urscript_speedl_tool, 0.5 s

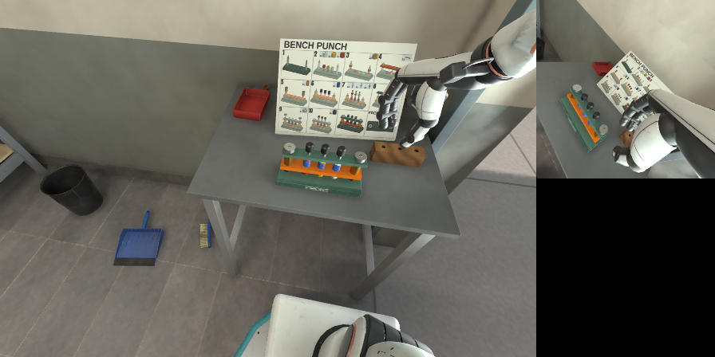R 285 358 426, 0 100 0, -24 1 97, 45, tips 21 33 177, 34 100 178, 9 100 178, -14 57 94, -30 55 84. Base. Camera 597, 0 78 63, 100 0 0

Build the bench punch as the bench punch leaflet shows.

halt
